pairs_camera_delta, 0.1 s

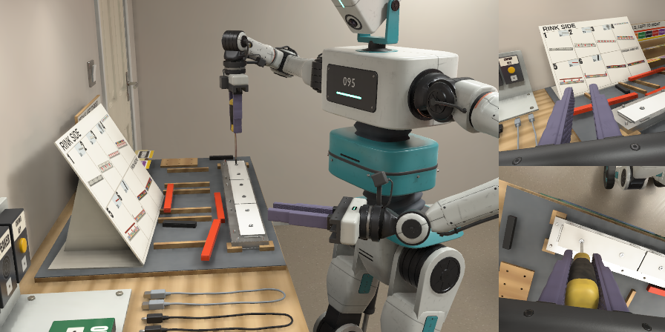R -41 -117 1728, 1 96 28, 27 27 -92, 29. L 54 90 1115, -94 -8 33, 34 -27 90, 24. Base. Camera 531, -1 -96 -28

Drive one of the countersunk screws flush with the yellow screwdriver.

R: position x=+0 y=+1 z=+0 rotation rx=+0.1 ry=+8.2 rz=+2.4 grip=-10 | L: position x=+0 y=+0 z=+0 rotation rx=+0.0 ry=+0.0 rz=+0.1 | base forward=+0 left=+0 turn_left=+0.0
